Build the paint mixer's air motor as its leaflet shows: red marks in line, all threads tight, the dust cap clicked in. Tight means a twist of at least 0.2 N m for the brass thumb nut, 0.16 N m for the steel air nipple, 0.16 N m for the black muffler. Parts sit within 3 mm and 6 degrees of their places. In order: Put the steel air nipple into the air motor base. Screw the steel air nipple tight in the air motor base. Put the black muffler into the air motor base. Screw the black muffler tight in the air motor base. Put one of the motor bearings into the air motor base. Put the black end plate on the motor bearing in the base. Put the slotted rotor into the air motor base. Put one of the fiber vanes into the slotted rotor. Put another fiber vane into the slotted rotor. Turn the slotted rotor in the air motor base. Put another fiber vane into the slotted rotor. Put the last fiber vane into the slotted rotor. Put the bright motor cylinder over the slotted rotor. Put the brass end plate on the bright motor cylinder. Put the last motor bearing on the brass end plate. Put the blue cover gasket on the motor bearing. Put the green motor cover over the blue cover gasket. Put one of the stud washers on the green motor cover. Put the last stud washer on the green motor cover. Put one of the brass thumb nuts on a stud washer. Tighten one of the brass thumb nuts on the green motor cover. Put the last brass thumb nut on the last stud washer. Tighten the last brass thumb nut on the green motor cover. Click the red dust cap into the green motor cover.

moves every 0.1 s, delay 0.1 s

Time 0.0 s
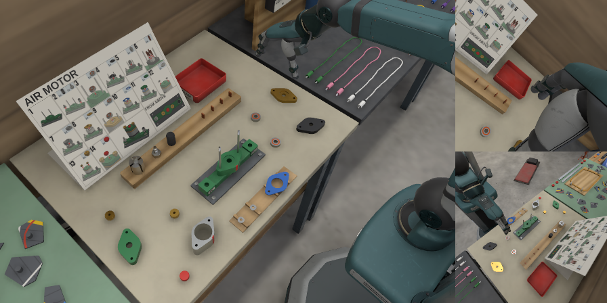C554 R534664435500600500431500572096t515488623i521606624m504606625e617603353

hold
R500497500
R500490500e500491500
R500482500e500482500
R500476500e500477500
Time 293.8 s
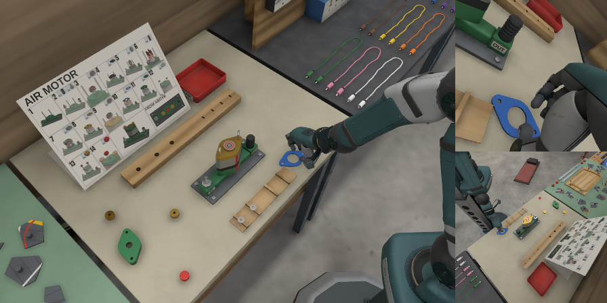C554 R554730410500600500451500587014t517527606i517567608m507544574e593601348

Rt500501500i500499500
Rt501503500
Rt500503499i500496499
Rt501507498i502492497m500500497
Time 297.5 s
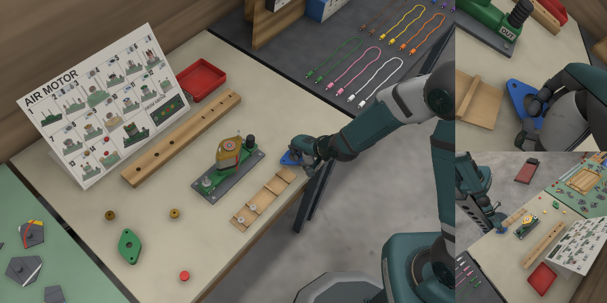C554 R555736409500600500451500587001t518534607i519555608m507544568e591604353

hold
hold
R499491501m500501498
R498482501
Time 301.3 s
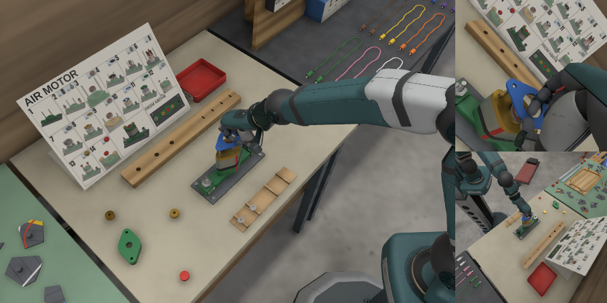C554 R508700400503600502421501561001t518534607i519555608m507545564e587598336

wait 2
R501501500
hold
R500501500
R500501500
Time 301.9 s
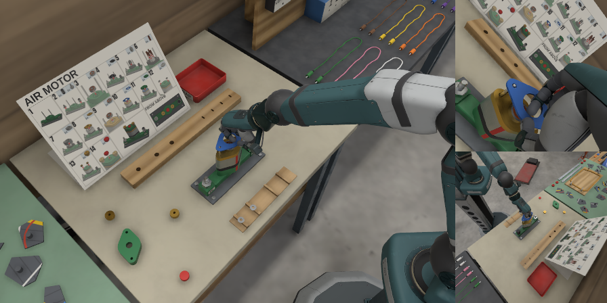C554 R508701400503600502421501561001t518534607i519555608m507545564e587598336

R500502500
hold
hold
hold
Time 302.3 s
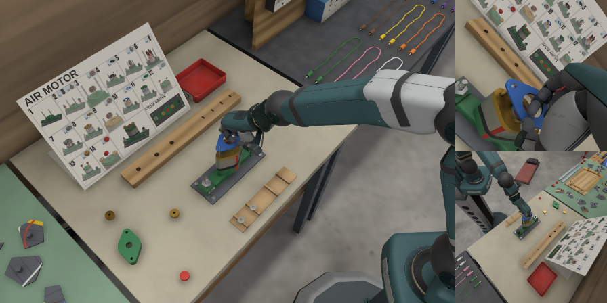C554 R508701400503600502421501561001t518534607i519555608m507545564e586598336

hold
R499499501
hold
R499500500
hold
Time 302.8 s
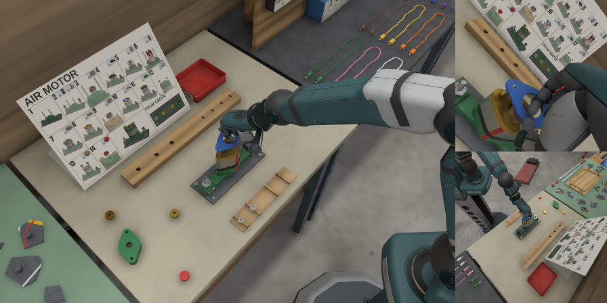C554 R508701400503600502421501561001t518534607i519555608m507545564e586598336

R500502500
hold
R500501500
hold
hold
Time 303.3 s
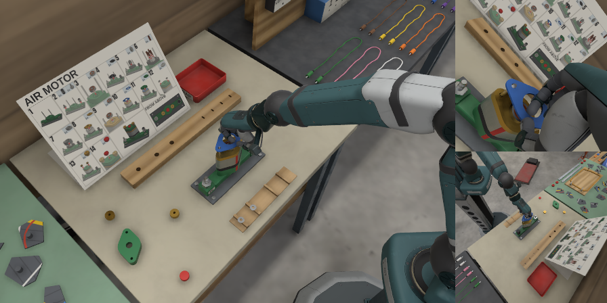C554 R508702400503600502421501561001t518534607i519555608m507545564e586599337

R500502500
R500504500
R501505500
R501504499
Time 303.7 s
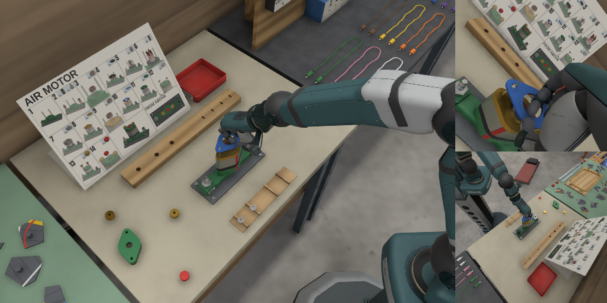C554 R508703400503600502421501561001t518534607i519555608m507545564e586599337

R501503499
R500502499
R500502500
R500502501
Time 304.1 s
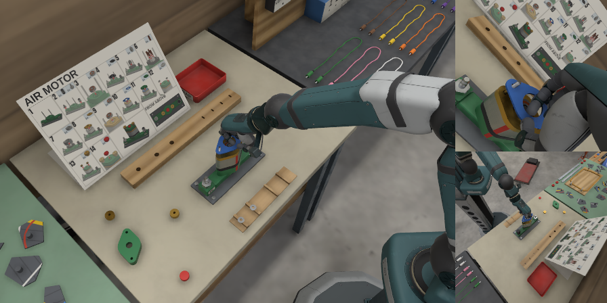C554 R508704400503600502421501561001t518534607i519555608m507545564e585599337

hold
R499501501
R499501500
R499502499
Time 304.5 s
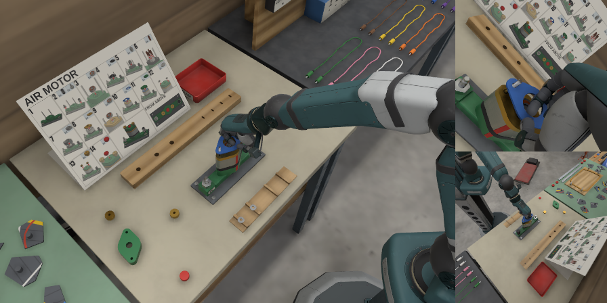C554 R508705400503600502421501561001t518534607i519555608m507545564e585599338

R501501499
R501501499
hold
R500501500
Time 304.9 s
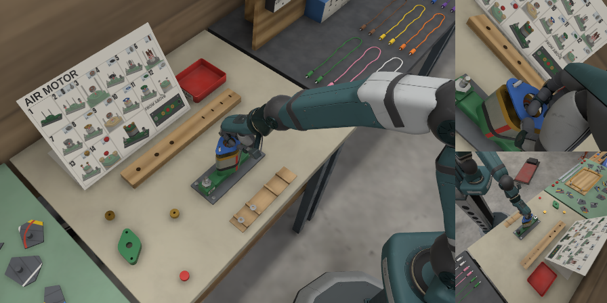C554 R508705400503600502421501561001t518534607i519555608m507545564e585599338

hold
hold
hold
R500502500
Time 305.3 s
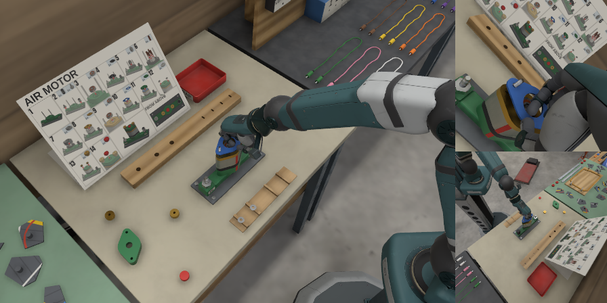C554 R508705400503600502421501561001t518534607i519555608m507545564e585599338

R500504500
R500505500
R500505500i500497499
Rt500501500i500499500
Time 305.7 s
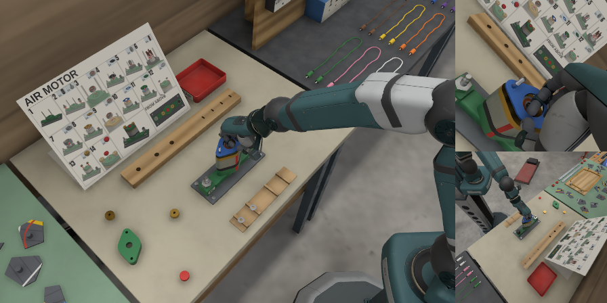C554 R508707400503600502421501561001t517534607i519555608m507545564e584600338

Rt500499500i500501500
Rt500496501i500503500
Rt500494501i499506500
Rt500496500i499510500m500499504
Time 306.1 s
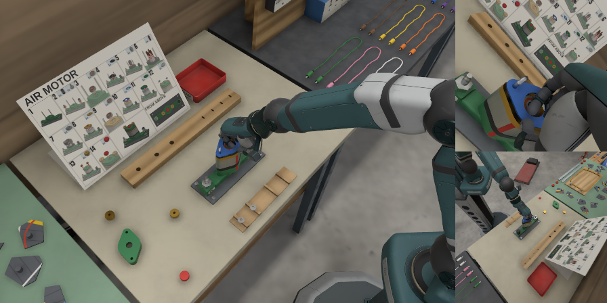C554 R508707400503600502421501561004t517532607i519557608m507545564e584600338

Rt500498499i499508500m500499507
Rm500499507
Rm500500506
R500496500
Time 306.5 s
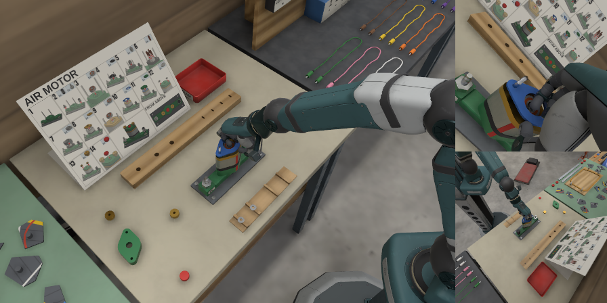C554 R508707400503600502421501561011t517528607i518565608m507543571e584600338

R500493500m500500503
R500494500
hold
hold
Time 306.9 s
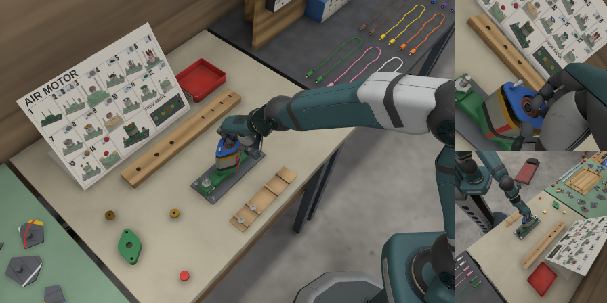C554 R508705400503600502421501561011t517528607i518566608m507543574e585600338

hold
R500490503500501501500
R499481508499503501500
R499477515499506503500
R498481519498507503500
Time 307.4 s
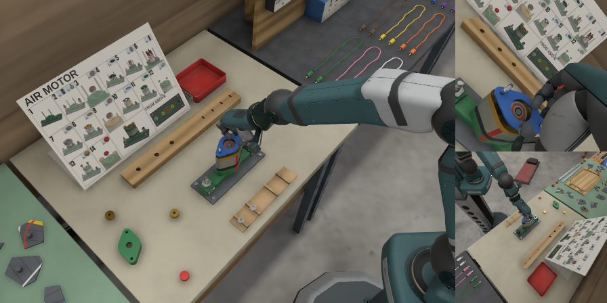C554 R508701402502600502423501564011t517528607i518566608m507543574e586599337

R498489514499505503500
R500496506
hold
R501500500500500500500
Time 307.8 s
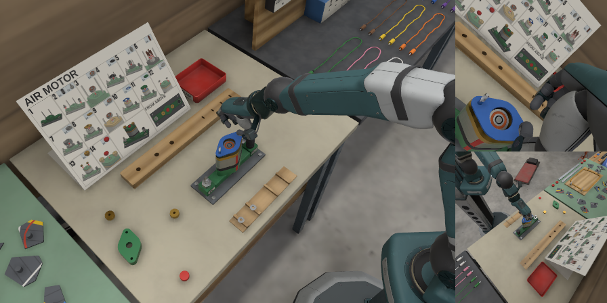C554 R507696407499600501427499568011t517528607i518566608m507543574e587599338

hold
Rt501498504i499504506
Rt500487514i497516515
Rt500473517i497530516
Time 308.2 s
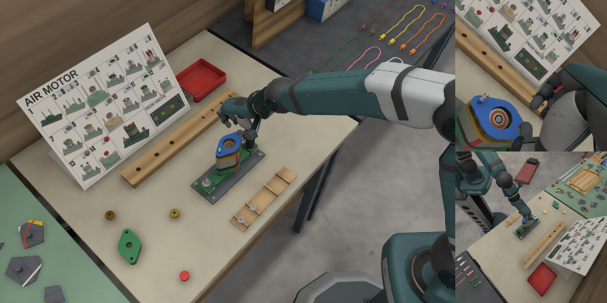C554 R507697407499600500427499568013t518527609i517568612m507543574e587599338

Rt499468513i499534509
Rt500472504
Rt498484499i501511498
Rt498492498
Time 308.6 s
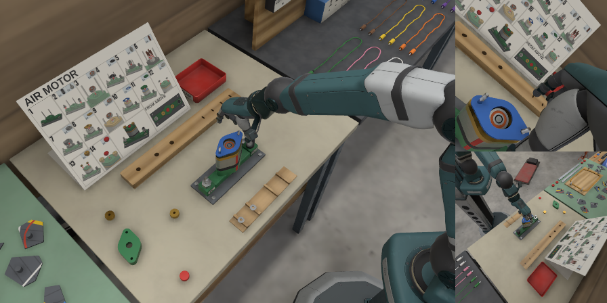C554 R507697407499600501427499568066t517493625i515604624m507543574e587599338

Ri500501500
hold
Rt500509501i500489502
R500502501t500511501i500488502
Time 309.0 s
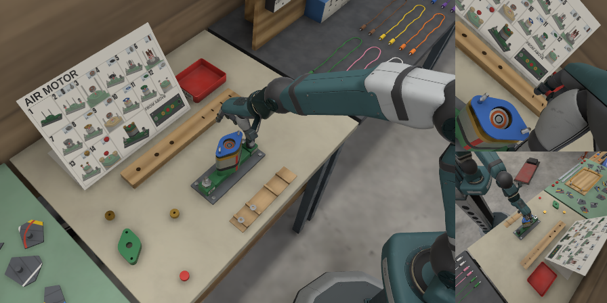C554 R507697407499600501427499568069t515489623i515603624m507543574e587599338

R500504501t500513501i500487501
R500505501t500512500i500488500
R500505501t500512500i500489500
R501505500t500513500i500489500
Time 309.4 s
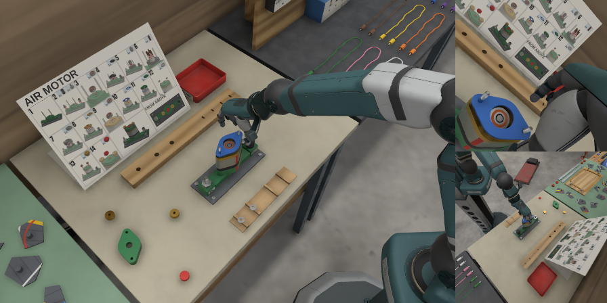C554 R507698407499600501427499568047t516504624i515588626m507543574e586599338

R501504500t500512500i500489500
Rt500511500i500488500
Rt500509500i500488500
R500500500t500509500i500487500
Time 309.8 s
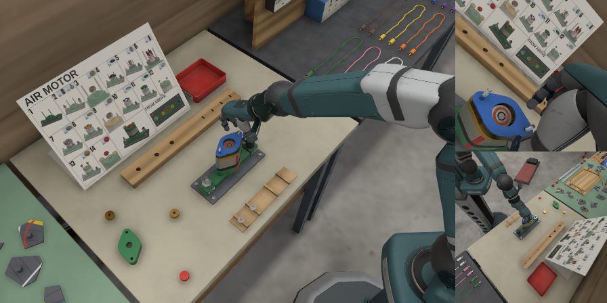C554 R508699407499600501427499568026t516518624i515574626m507543574e586600339

Rt499509500i500487500
Rt500510500i500494500
Rt500510500i501495500
Rt500505499i501492498m500500499
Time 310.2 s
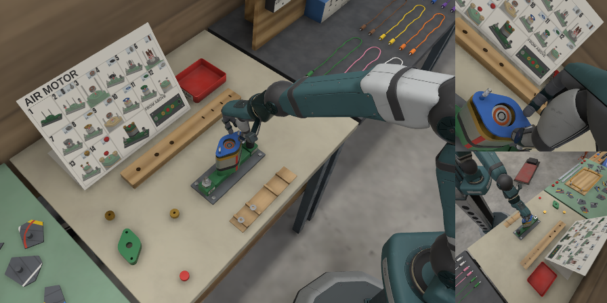C554 R508700407499600501427499568009t515528625i515562626m507543574e586600339

Rt501512496i503484495m500500497
Rt500501499i500498499m499500500
Rt501507498i501496498m500500499
Rt501511497i501492497m500500497
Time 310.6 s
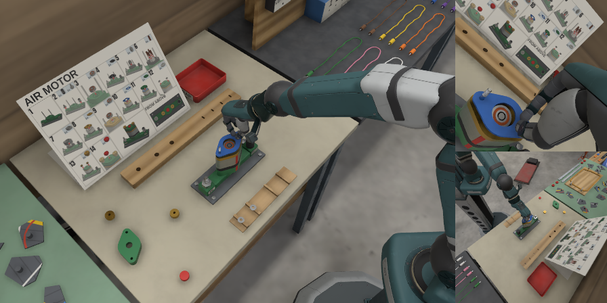C554 R508700407499600501427499568000t516536623i517552623m506543573e586600339

R500501500t502518494i503484493m500500497
R501503500t501514495i502488495m500500497
R501505500t499494502i498509503m500500504
R500505500
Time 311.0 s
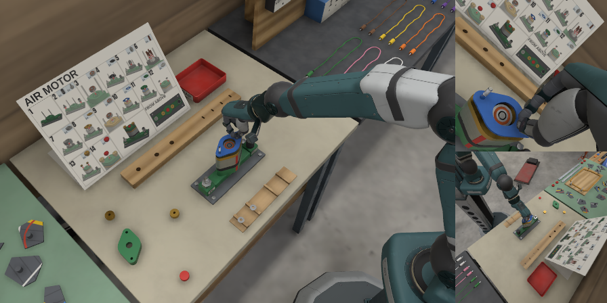C554 R508700407499600501427499568000t516541622i519550623m506543570e585600339

R500505500
R500504501
R500503501
R500501501500500500500i499501500
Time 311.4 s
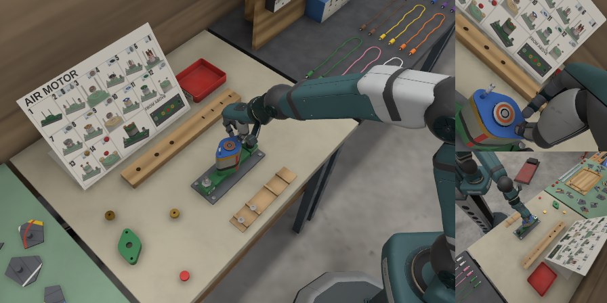C554 R508702407499600501427499568001t515535624i516559626m506544574e585600340

R500500500
hold
Rt500498500i500502500
R496493495501498500500
R490485488501494499500t500497500i500503500
R480479478503489498500t500496500i499504500
